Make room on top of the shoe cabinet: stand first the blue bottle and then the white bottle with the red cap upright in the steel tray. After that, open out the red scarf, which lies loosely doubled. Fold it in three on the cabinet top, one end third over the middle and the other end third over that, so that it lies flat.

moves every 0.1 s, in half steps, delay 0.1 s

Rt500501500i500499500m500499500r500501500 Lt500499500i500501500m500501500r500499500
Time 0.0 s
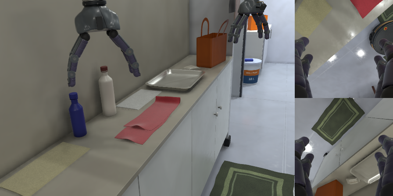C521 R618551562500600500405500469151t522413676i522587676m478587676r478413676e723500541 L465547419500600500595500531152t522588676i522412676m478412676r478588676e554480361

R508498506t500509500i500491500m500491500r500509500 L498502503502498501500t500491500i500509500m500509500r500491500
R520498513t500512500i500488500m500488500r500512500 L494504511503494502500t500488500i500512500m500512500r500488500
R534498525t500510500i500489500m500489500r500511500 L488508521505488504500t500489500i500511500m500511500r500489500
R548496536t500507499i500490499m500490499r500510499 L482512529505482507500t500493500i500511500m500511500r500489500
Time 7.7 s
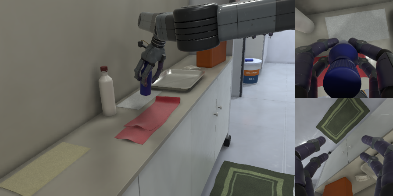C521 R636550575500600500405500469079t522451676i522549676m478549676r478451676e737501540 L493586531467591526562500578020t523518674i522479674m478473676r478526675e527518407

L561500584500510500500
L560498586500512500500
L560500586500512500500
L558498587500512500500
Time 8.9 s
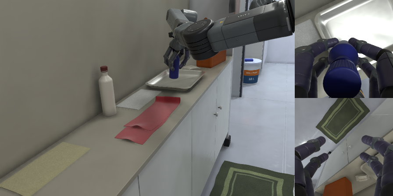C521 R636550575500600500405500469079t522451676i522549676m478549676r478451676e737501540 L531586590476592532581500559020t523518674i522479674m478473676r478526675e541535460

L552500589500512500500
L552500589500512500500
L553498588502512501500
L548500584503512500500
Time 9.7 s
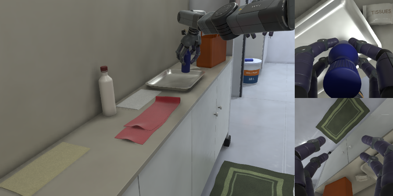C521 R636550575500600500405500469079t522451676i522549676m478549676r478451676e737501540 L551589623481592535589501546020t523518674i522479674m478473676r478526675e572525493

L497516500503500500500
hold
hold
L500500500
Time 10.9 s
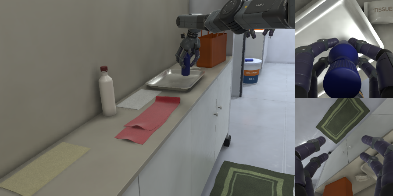C521 R636550575500600500405500469079t522451676i522549676m478549676r478451676e737501540 L550594624484593532589500546020t523518674i522479674m478473676r478526675e582521499

L505510497497500500500e504502501
L503502500e502500501
Le502498501
Le500500500
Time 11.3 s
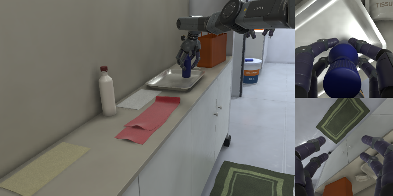C521 R636550575500600500405500469079t522451676i522549676m478549676r478451676e737501540 L551597623484594530589500546020t523518674i522479674m478473676r478526675e583521499

Le501502498
Le501502498
Le500500500
Le500500500
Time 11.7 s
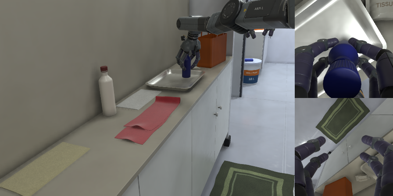C521 R636550575500600500405500469079t522451676i522549676m478549676r478451676e737501540 L551597623484594530589500546020t523518674i522479674m478473676r478526675e583521499

Le511476509
hold
L498494499
L491496493498498499500e483518492
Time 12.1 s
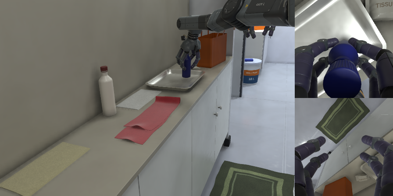C521 R636550575500600500405500469079t522451676i522549676m478549676r478451676e737501540 L551596623484594530589500546020t523518674i522479674m478473676r478526675e584518500

L485498483497500498500e466542478
L484500469495500496500e454554471
L482502458492500497500e452544467
L483502461492502497500e461526472
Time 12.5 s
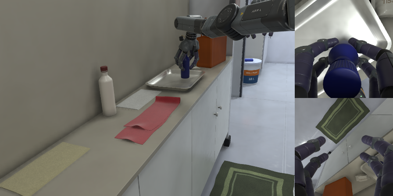C521 R636550575500600500405500469079t522451676i522549676m478549676r478451676e737501540 L548596618485595528589500546020t523518674i522479674m478473676r478526675e578526496

L486506469494502495500e474514482
L492512481e486508492
L498516493
L498512499
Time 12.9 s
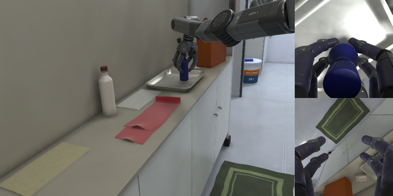C521 R636550575500600500405500469079t522451676i522549676m478549676r478451676e737501540 L546598612488596525589500545020t523518674i522479674m478473676r478526675e571531491

hold
hold
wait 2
L500500500t499487495i500520492m500526490r500474490
Lt499496498i500510496m500517494r500484494
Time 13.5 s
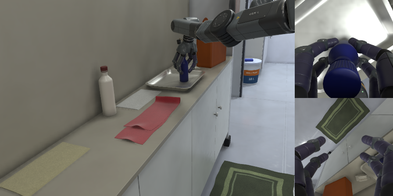C521 R636550575500600500405500469079t522451676i522549676m478549676r478451676e737501540 L545600612488596524589500545020t523518674i522479674m478473676r478526675e572531491

Lt499507501i500497500m500503499r500498499
Lt499512502i500490502m500496500r500505500
Lt499512502i500489502m500495500r500504500
Lt499508501i500490502r500504500
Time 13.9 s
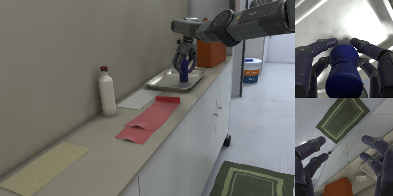C521 R636550575500600500405500469079t522451676i522549676m478549676r478451676e737501540 L545600612488596524589500545030t523525675i522476675m478472676r478529676e572531491

Lt500502500i500497500r500501500
hold
L501494498t500506500i500494500m500493500r500507500
L501482496t500509500i500491500m500491500r500509500
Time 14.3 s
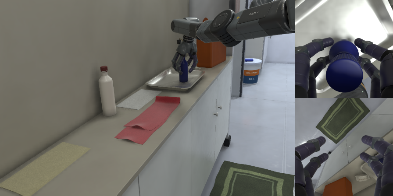C521 R636550575500600500405500469079t522451676i522549676m478549676r478451676e737501540 L545600612488596524589500545045t522532676i522468676m478468676r478531676e572531491

L503468492
L506450489t500503500i500496500
L508434486
L507416485
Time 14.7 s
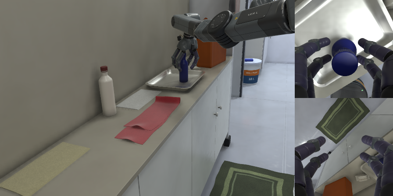C521 R636550575500600500405500469079t522451676i522549676m478549676r478451676e737501540 L546593611488596525589500545061t522540676i522460676m478460676r478540676e568532489

L509406482
L507400478
L495408468499498502500t500507500i500493500m500493500r500507500
L471432449499492502500t500515500i500485500m500485500r500515500e462502467
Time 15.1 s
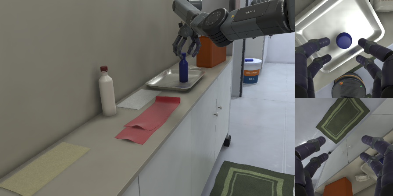C521 R636550575500600500405500469079t522451676i522549676m478549676r478451676e737501540 L548576608488596525589500545062t522540676i522460676m478460676r478540676e562529486

L451458433500488500500t500516500i500484500m500484500r500516500
L437480425502488501500t500510500
L431490422502488501500
L430494421502486501500
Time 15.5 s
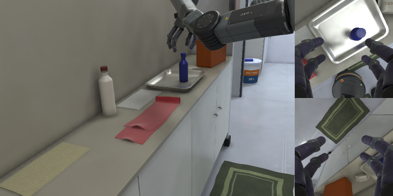C521 R636550575500600500405500469079t522451676i522549676m478549676r478451676e737501540 L541563596484596525586501551092t522556676i522445676m478445676r478555676e552531475

L431494422502486501500
L433496421502486501500e461512433
L433494421502486501500e465510431
L431494422500486503500
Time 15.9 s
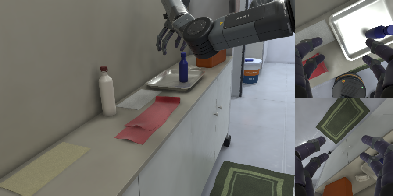C521 R636550575500600500405500469079t522451676i522549676m478549676r478451676e737501540 L523561577480594526580501560096t522558676i522443676m478443676r478557676e541534459

L431494422500488503500
L433494424502488501500
L434494422503486502500
L434494422502486504500
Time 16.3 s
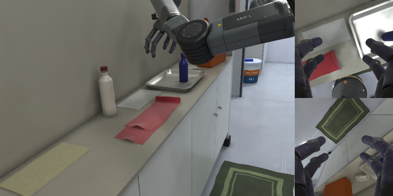C521 R636550575500600500405500469079t522451676i522549676m478549676r478451676e737501540 L508560560475594525574501568096t522558676i522443676m478443676r478557676e534534443

L434494422500488503500
L433492424502488501500
L433494424502486501500
L433494424503486502500e492478430
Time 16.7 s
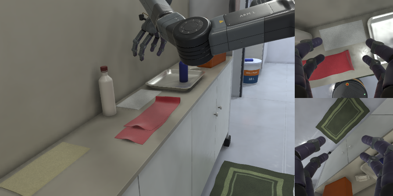C521 R636550575500600500405500469079t522451676i522549676m478549676r478451676e737501540 L493559543471592525567501575096t522558676i522443676m478443676r478557676e529530426

L434494422503486502500e493468431
L434494422502486501500
L433492424500488503500
L436494426502488504500
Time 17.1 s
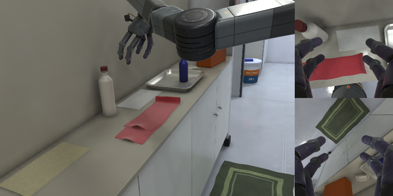C521 R636550575500600500405500469079t522451676i522549676m478549676r478451676e737501540 L480558528467591524559501581096t522558676i522443676m478443676r478557676e527522411

L442494431503488502500
L450494440502490501500
L460494453502492501500
L472496468502494501500
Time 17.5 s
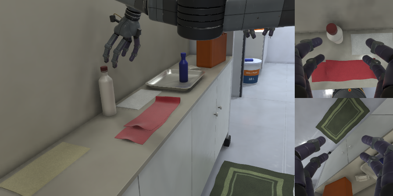C521 R636550575500600500405500469079t522451676i522549676m478549676r478451676e737501540 L465556511463590522551500586096t522558676i522443676m478443676r478557676e528508398

L482498481
hold
hold
L501500498
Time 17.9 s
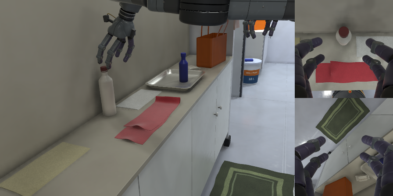C521 R636550575500600500405500469079t522451676i522549676m478549676r478451676e737501540 L461556506462590521549500587096t522558676i522443676m478443676r478557676e529503395

hold
hold
L496510502t500495500i500505500m500505500r500495500
L491522505
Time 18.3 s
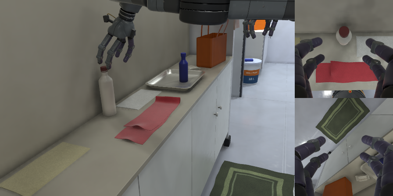C521 R636550575500600500405500469079t522451676i522549676m478549676r478451676e737501540 L461556506462590521549500587096t522558676i522443676m478443676r478557676e529502395

L485536509t500495500i500505500m500505500r500495500
L481548511i500505500m500505500r500495500
L476560514t500491499i500514499m500514499r500486499
L473568514t500499500i500501500m500500501r500500501
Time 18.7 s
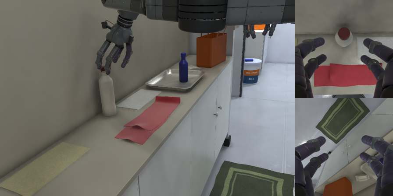C521 R636550575500600500405500469079t522451676i522549676m478549676r478451676e737501540 L458563508462590521549500587085t522552676i522448676m478448676r478552676e528508398

L473566514t500502500i500496500m500496500r500504500
L474558513
L477550513
L481542511m500499500r500501500
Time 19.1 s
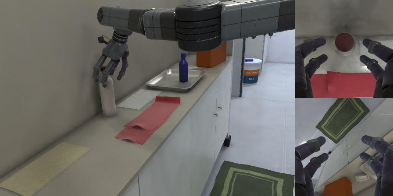C521 R636550575500600500405500469079t522451676i522549676m478549676r478451676e737501540 L452577511462590521549500587082t522551676i522450676m478449676r478551676e528518404

L488532508
L492522507
L496510502
hold
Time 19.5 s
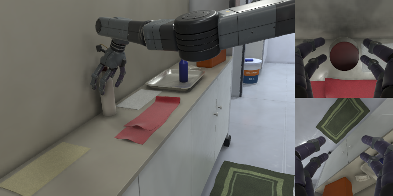C521 R636550575500600500405500469079t522451676i522549676m478549676r478451676e737501540 L448585513462590521549500587084t522551676i522449676m478448676r478552676e528524407

hold
Lt500496500i500504500m500504500r500496500
Lt500488500i500512500m500512500r500488500
L500500500t500488500i500512500m500512500r500488500
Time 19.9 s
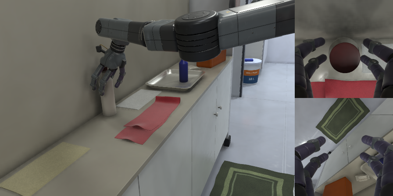C521 R636550575500600500405500469079t522451676i522549676m478549676r478451676e737501540 L448585513462590521549500587082t522551676i522449676m478449676r478551676e528524407

Lt500488500i500512500m500512500r500488500
Lt500488500i500512500m500512500r500488500
Lt500488500i500512500m500512500r500488500
Lt500490500i500512500m500512500r500488500
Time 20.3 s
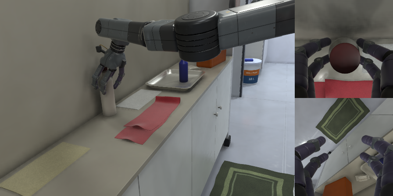C521 R636550575500600500405500469079t522451676i522549676m478549676r478451676e737501540 L448585513462590521549500587051t522534676i522464676m478464676r478536676e528524407

Lt499500500i500505500m500499500r500501500
Lt500496498i500505498m500508497r500493497
Lt500488496i500515495m500519494r500481494
Lt500481494i500523492m500527491r500472491
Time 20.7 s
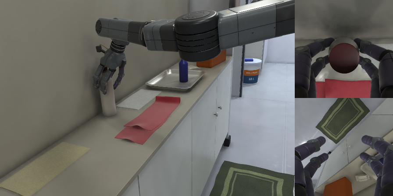C521 R636550575500600500405500469079t522451676i522549676m478549676r478451676e737501540 L448585513462590521549500587039t522529676i522471676m478466676r478534676e528524407

Lt500482494i500525491m500530490r500470490
Lt500487496i500521493m500527492r500474492
Lt500491497i500515495m500523494r500478494
Lt499491497
